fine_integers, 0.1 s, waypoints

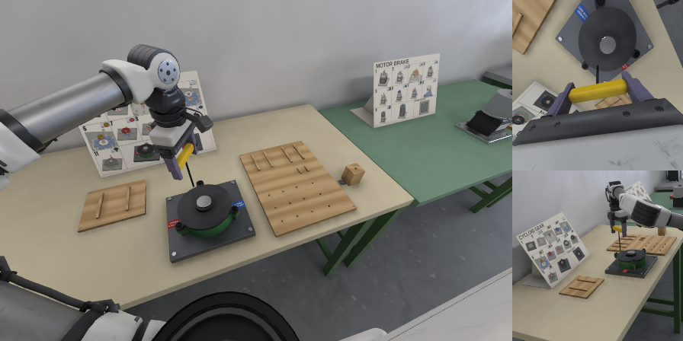R 662 11 180, 0 0 -100, -86 50 0, 84. Base. Camera 246 -27 535, 66 -24 -72, -34 -94 0
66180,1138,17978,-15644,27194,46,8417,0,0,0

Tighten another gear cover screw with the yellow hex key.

65546,1697,17943,-19090,24922,36,7419,44,-67,-3
